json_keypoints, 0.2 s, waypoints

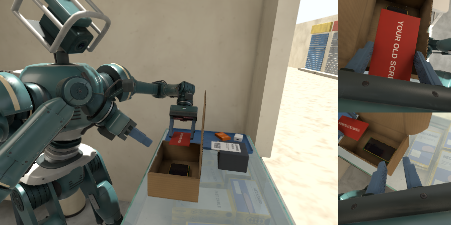R 403 -54 230, 37 65 -67, 87 -50 0, 30. L 377 230 130, 23 -62 -75, -94 -35 0, 73. Base. Camera 710 -472 466, -46 83 -30, 87 49 3
{"right": {"points": [358.2, -131.2, 309.7, 381.4, -41.3, 229.7, 424.4, -66.0, 229.9]}, "left": {"points": [349.1, 304.6, 220.3, 333.4, 213.8, 130.6, 420.4, 246.3, 130.4]}, "base": [0.0, 0.0, 0.000]}

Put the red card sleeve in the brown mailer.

{"right": {"points": [358.2, -131.8, 309.7, 381.3, -41.8, 229.8, 424.3, -66.5, 229.9]}, "left": {"points": [377.8, 230.1, 207.2, 364.3, 148.9, 110.6, 441.5, 177.9, 110.6]}, "base": [-0.5, -0.1, 0.000]}
